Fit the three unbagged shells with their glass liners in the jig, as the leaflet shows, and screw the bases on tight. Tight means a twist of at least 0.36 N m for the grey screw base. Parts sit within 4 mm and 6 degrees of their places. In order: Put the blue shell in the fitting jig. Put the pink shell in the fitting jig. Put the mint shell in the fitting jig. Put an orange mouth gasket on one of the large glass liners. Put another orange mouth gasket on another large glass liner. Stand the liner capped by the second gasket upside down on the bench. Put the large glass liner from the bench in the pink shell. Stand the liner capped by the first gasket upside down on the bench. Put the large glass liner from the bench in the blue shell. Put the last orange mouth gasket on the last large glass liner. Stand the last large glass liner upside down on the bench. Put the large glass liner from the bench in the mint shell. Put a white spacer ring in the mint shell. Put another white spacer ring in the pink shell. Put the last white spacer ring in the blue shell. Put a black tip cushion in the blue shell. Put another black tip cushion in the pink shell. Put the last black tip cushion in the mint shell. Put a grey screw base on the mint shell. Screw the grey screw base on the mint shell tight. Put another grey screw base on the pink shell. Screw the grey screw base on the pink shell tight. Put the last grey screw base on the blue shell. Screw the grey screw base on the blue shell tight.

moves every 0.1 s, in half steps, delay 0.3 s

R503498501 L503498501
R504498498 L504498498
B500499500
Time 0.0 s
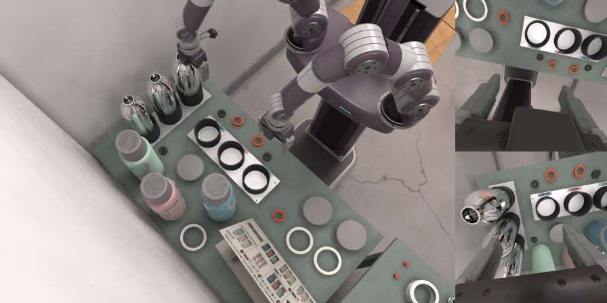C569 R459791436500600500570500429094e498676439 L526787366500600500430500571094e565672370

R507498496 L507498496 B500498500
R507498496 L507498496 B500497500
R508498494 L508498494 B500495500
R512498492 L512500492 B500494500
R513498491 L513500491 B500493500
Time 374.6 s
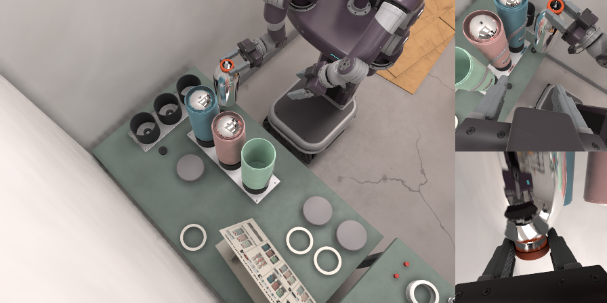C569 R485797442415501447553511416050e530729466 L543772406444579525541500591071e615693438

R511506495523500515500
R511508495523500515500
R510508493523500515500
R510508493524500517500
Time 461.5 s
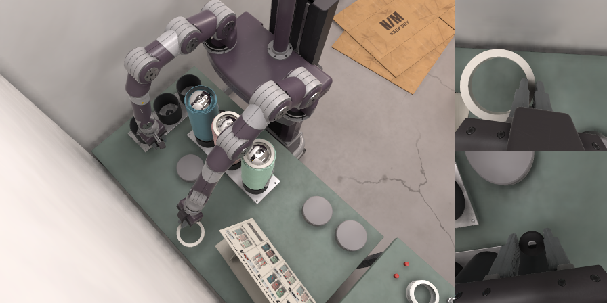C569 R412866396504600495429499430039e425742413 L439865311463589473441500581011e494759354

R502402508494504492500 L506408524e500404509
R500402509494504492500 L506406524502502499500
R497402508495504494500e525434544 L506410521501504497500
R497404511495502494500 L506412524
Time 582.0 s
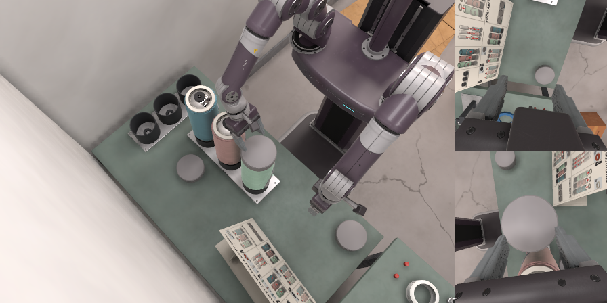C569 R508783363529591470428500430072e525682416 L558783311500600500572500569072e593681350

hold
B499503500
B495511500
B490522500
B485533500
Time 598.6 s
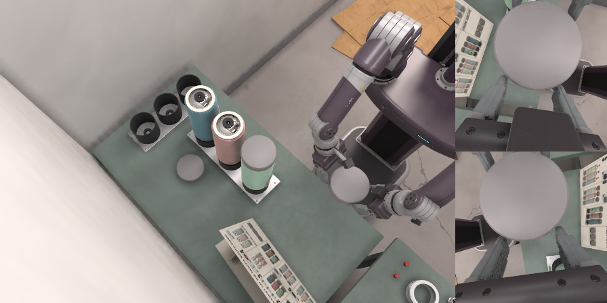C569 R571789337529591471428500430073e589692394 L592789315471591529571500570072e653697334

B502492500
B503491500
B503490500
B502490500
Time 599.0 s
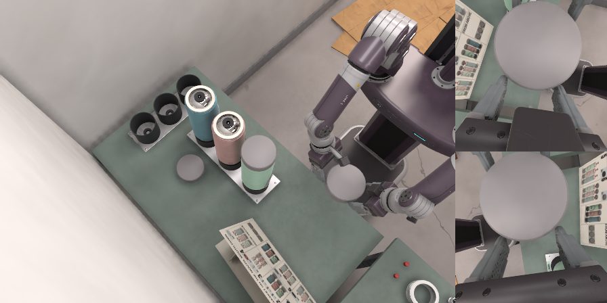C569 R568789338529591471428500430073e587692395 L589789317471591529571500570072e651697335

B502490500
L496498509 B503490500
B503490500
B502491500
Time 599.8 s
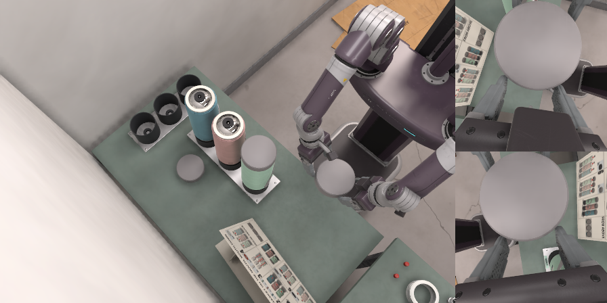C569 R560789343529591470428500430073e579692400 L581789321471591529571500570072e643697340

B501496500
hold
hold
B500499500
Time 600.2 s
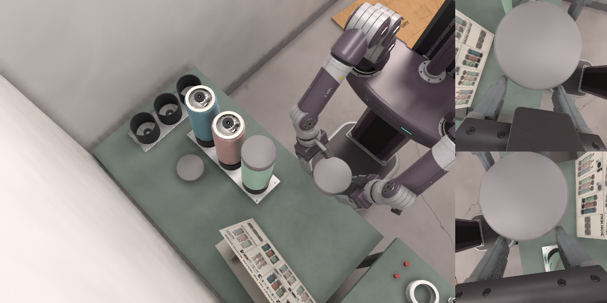C569 R558789344529591470428500430073e577692401 L579789323471591529571500570072e641697341

B501498500
B501496500
B501495500
B501494500
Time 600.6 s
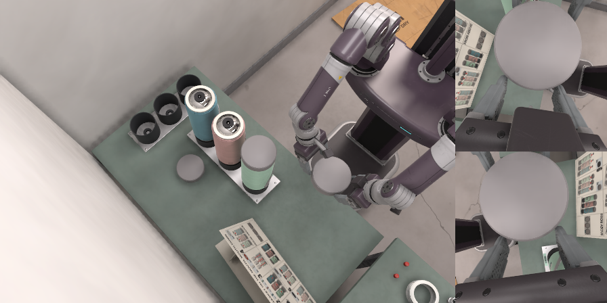C569 R558789344529591471428500430073e576692401 L579789323471591529571500570072e640697342

B502493500
B503491500
B503490500
B502490500
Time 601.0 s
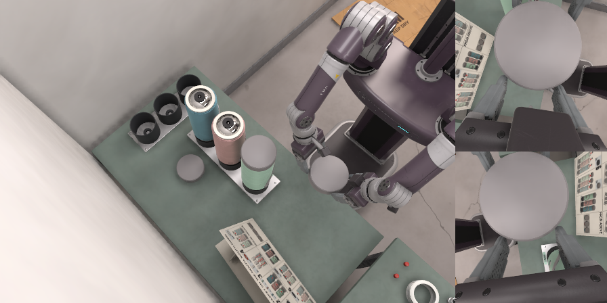C569 R556789346529591470428500430073e575692402 L577789324471591529571500570072e639697343

B502490500
B503490500
B503490500
B502491500
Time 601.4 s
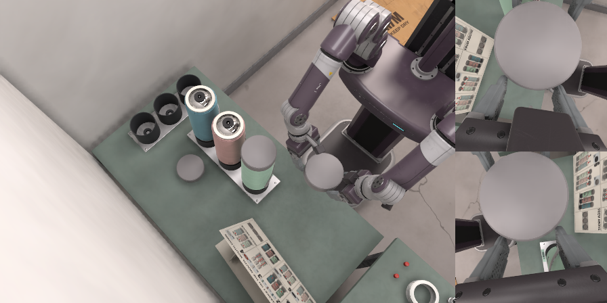C569 R553789347529591470428500430073e571692404 L573789326471591529571500570072e635697345

B502491500
B502492500
B502492500
B502494500
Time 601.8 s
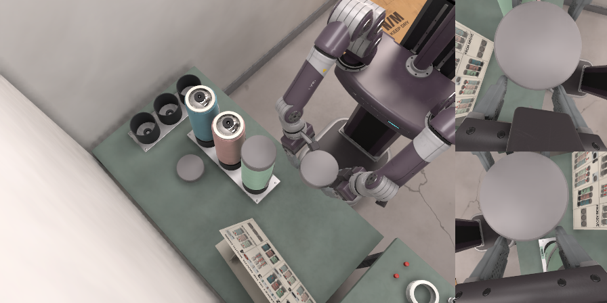C569 R549789350529591470428500430073e567692407 L569789329471591529571500570072e631697347

B502495500
B501496500
hold
hold
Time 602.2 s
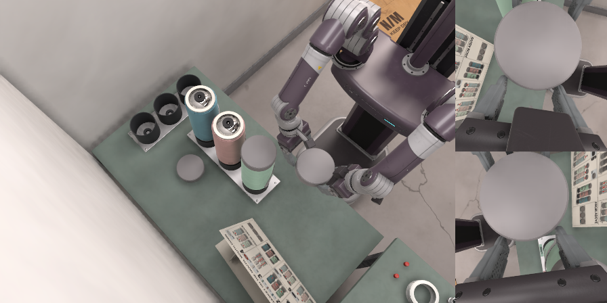C569 R546789352529591470428500430073e565692409 L567789330471591529571500570072e629697349

B500499500
B501498500
B501496500
B501495500
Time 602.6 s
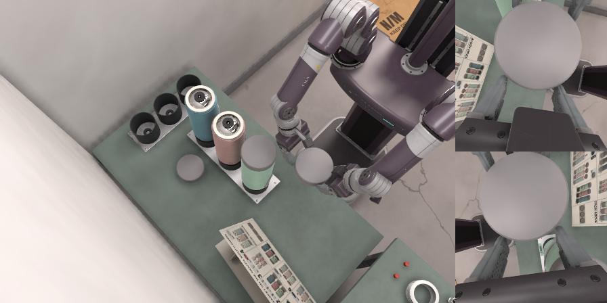C569 R545789352529591470428500430073e564692409 L566789331471591529571500570072e628697349

B502494500
B502493500
B502491500
B502491500
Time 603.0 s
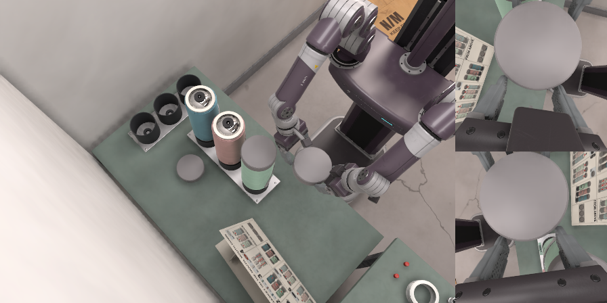C569 R544789353529591470428500430073e562692410 L564789332471591529571500570072e626697350

B503490500
B503490500
B502490500
B502490500
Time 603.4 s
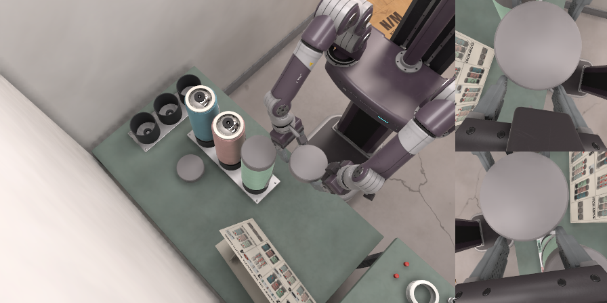C569 R540789355529591470428500430073e559692412 L561789334471591529571500570072e623697352

B503490500
B503491500
B502492500
B502493500
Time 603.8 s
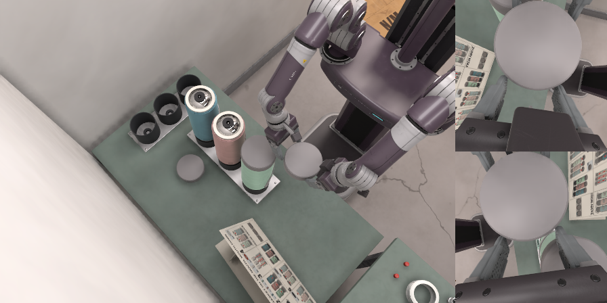C569 R537789357529591470428500430073e555692414 L557789336471591529571500570072e620697355

B502493500
B501494500
B501496500
B501498500
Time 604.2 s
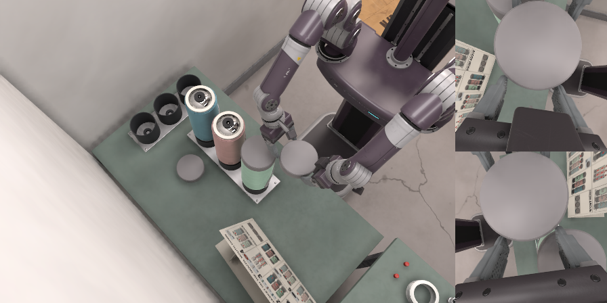C569 R533789359529591470428500430073e552692416 L554789338471591529571500570072e616697356

hold
B500499500
B500498500
B501497500
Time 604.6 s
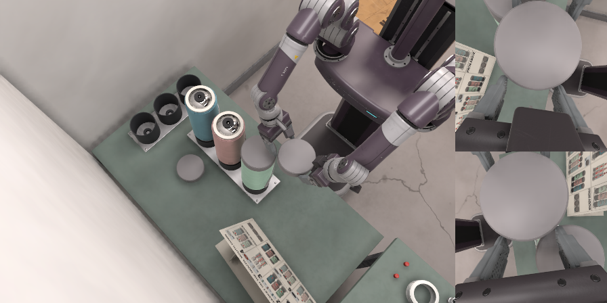C569 R532789360529591470428500430073e551692417 L553789339471591529571500570072e615697357

B501495500
B501494500
B502493500
B502492499
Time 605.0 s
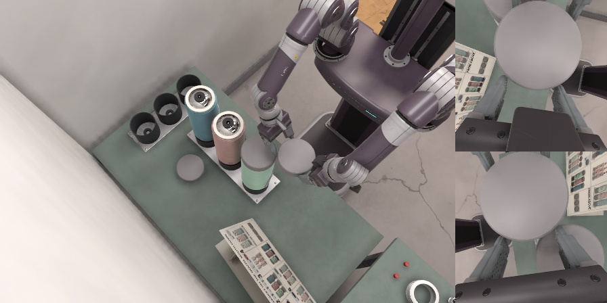C569 R531789361529591470428500430073e550692417 L552789339471591529571500570072e614697358

B502491500
B503491500
B503490500
B503490500
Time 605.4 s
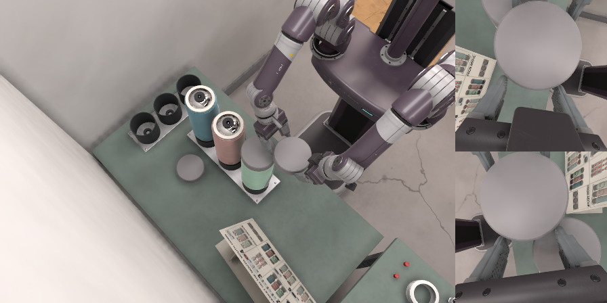C569 R528789362529591470428500431073e547692419 L549789341471591529571500570072e611697359

B502490500
B502490500
B502491500
B503491500
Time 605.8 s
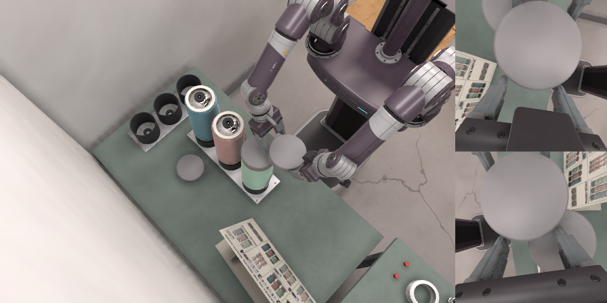C569 R525789365529591470428500431073e544692421 L545789343471591529571500570072e608697362

B502492500
B502493500
B501495500
B501496500
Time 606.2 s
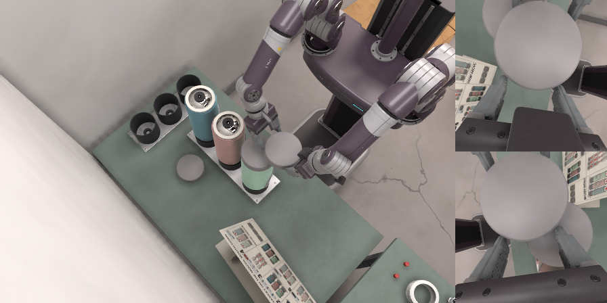C569 R521789367529591470428500431073e540692424 L542789345471591529571500570072e604697364

B501497500
hold
hold
B500498500
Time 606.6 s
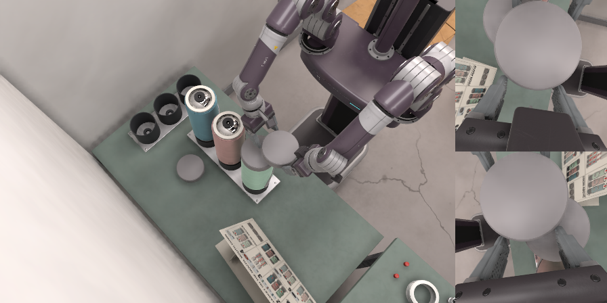C569 R519789368529591470428500431073e538692425 L540789347471591529571500570072e602697365

B501497500
B501496500
B501494500
B502493500
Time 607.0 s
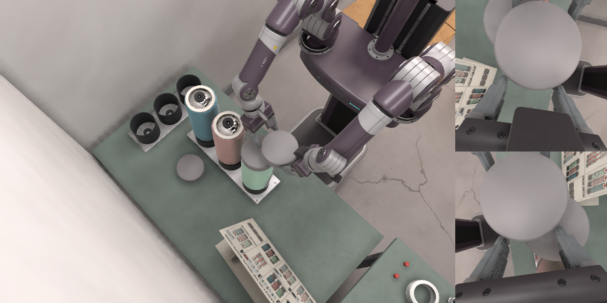C569 R519789368529591471428500431073e537692425 L540789347471591529571500570072e601697366

B502492500
B502491500
B503490500
B503490500
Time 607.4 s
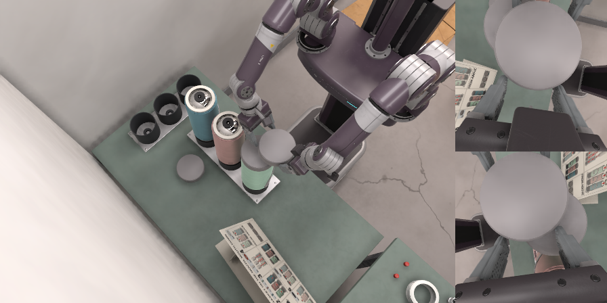C569 R516789370529591470428500431073e535692426 L537789348471591529571500570072e599697367

B503490500
B502490500
B502490500
B502491500
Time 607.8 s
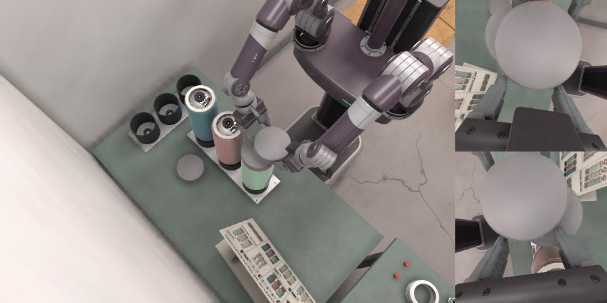C569 R513789372529591470428500431073e532692429 L533789350471591529571500570072e596697369

B503492500
B502492500
B502493500
B501495500
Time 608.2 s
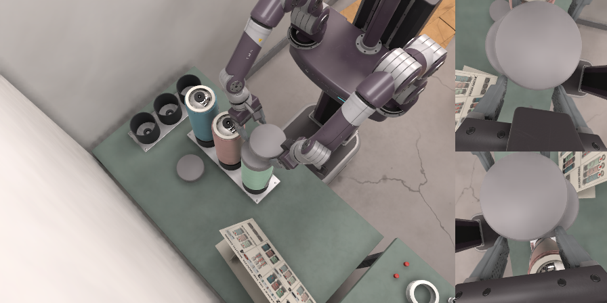C569 R509789374529591470428500431073e528692431 L530789353471591529571500570072e592697371

B501496500
hold
hold
B500499500
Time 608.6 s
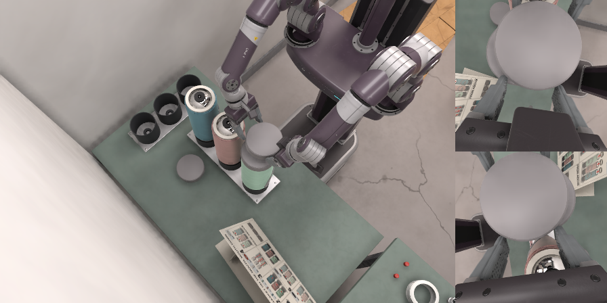C569 R507789376529591470428500431073e525692433 L527789354471591529571500570072e589697373

B501498500
B501497500
B501495500
B502493500
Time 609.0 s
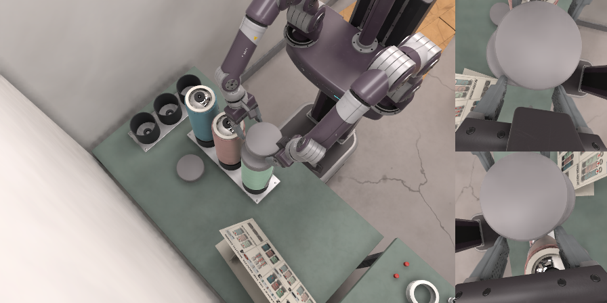C569 R506789376529591470428500431073e525692433 L527789354471591529571500570072e589697373

B502493500
B502492500
B502491500
B502490500
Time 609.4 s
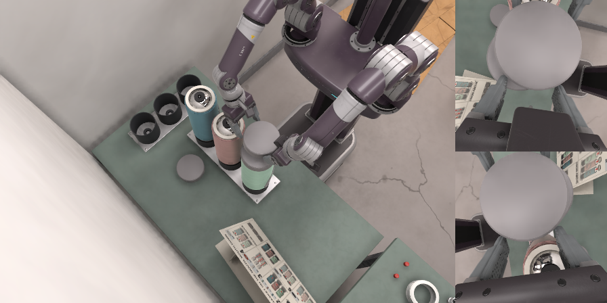C569 R504789377529591470428500431073e523692434 L525789356471591529571500570072e587697374

B503490500
B503490500
B503490500
B502490500
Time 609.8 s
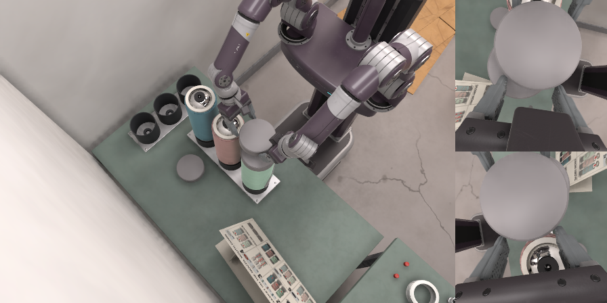C569 R501789379529591470428500431073e520692436 L522789358471591529571500570072e584697376

B502491500
B502492500
B502492500
B502493500
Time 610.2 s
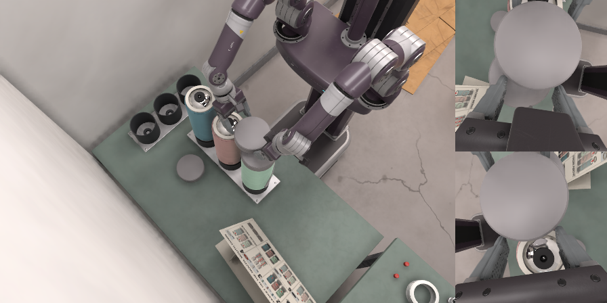C569 R497789382529591470428500431073e516692438 L518789360471591529571500570072e580697379

B502495500
B501497500
B500498500
hold
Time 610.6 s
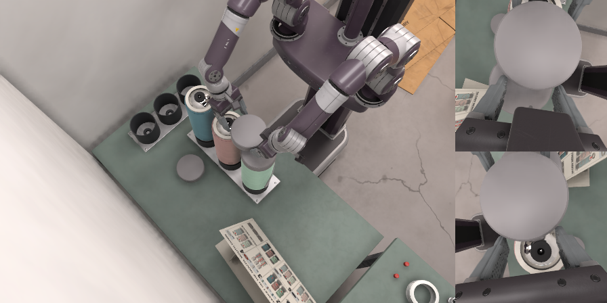C569 R494789383529591470428500431073e513692440 L515789362471591529571500570072e577697380

B500498500
B501496500
B502494500
B502493500
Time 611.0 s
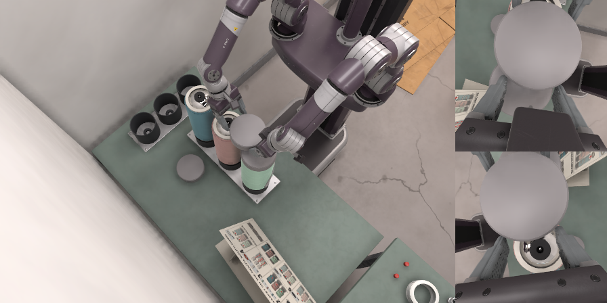C569 R494789384529591470428500431073e512692441 L514789362471591529571500570072e576697381

B502492500
B502491500
B503491500
B502492500
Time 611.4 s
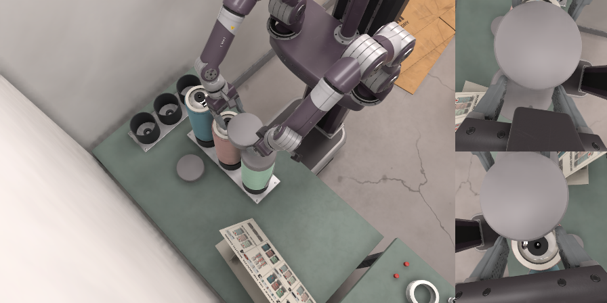C569 R491789385529591470428500431073e510692442 L512789364471591529571500570072e574697382

B502494499
B501496500
hold
hold
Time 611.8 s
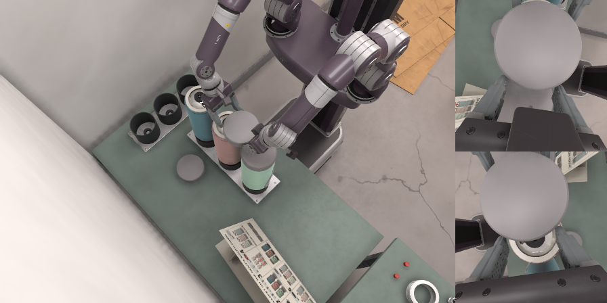C569 R488789387529591470428500431073e507692444 L509789366471591529571500570072e571697384

hold
hold
hold
hold
